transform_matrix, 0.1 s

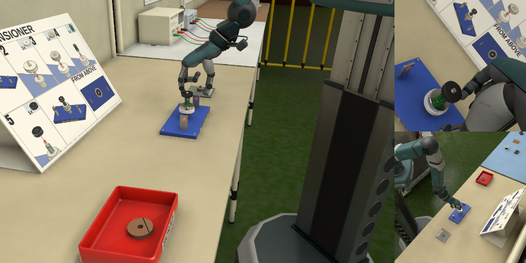R 439 -171 88, 1 0 -100, 90 -44 1, 27, tips 16 20 124, 14 81 125, 6 43 74. Base. Camera 897 610 424, -46 -76 -46, -87 50 3
matrix: 0.444 0.896 0.006 0.439 0.896 -0.444 0.001 -0.171 0.003 0.005 -1.000 0.088; gripper: 0.027; thumb: 0.016 0.020 0.124; index: 0.014 0.081 0.125; middle: 0.006 0.043 0.074
base: 0.000 0.000 0.000

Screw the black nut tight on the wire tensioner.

matrix: 0.468 0.884 -0.002 0.456 0.884 -0.468 0.001 -0.192 0.000 -0.003 -1.000 0.088; gripper: 0.023; index: 0.015 0.071 0.124
